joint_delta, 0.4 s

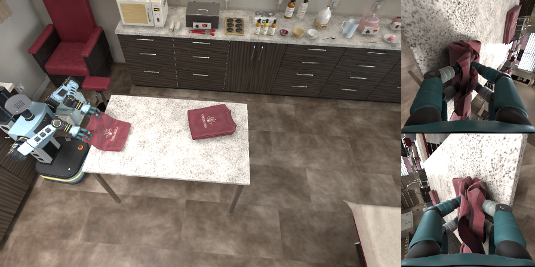R joints 137 31 -106 90 -95 71 61, 601 -115 108, 79 0 -62, -62 0 -79, 3, tips 19 -9 128, 19 10 129, -19 10 129, -19 -9 129. L joints 129 24 -93 85 -101 81 62, 598 75 120, 78 1 -62, 62 1 78, 4, tips 19 10 128, 19 -10 129, -19 -10 129, -19 8 128. Torso joints 313. Base. Camera 1521 -904 1540, -8 55 -83, 99 16 1

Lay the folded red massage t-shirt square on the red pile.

R496486509462523512468497t500515493i500473484m500473484r500525486 L499485508457519507468496t500485493i500526485m500526485r500476486
